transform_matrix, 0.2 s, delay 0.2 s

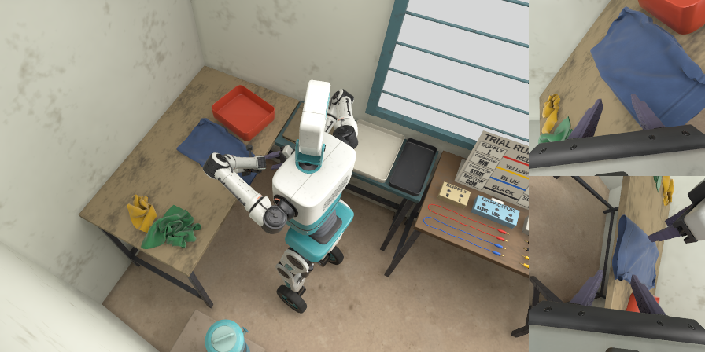R 392 -135 847, 73 32 -60, 60 12 79, 66. L 505 48 889, 69 15 -71, -28 -85 -45, 68. Base. Camera -375 716 2596, 36 -38 -85, -77 -64 -4
right matrix: -0.329 0.599 0.730 0.392 0.939 0.121 0.324 -0.135 0.106 0.792 -0.602 0.847; gripper: 0.066
left matrix: 0.671 -0.279 0.687 0.505 -0.510 -0.846 0.154 0.048 0.539 -0.454 -0.710 0.889; gripper: 0.068
base: 0.000 0.000 0.000

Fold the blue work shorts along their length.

right matrix: -0.328 0.608 0.723 0.399 0.938 0.119 0.325 -0.132 0.112 0.785 -0.609 0.846; gripper: 0.069
left matrix: 0.524 -0.439 0.730 0.472 -0.723 -0.682 0.110 0.040 0.450 -0.586 -0.675 0.880; gripper: 0.069
